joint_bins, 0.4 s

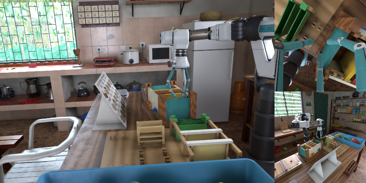R joints 84 56 -86 114 -95 89 -17, 435 -187 190, 2 1 -100, -26 -96 -2, 38, tips 0 -26 200, 22 13 200, -22 13 199. Torso joints 418. Base. Camera 1018 672 496, -36 -90 -26, -92 38 -4

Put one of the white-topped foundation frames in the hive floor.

127 76 126 96 125 129 154 56 128 128 128 128 128 128 128 128 128 129 128 128 128
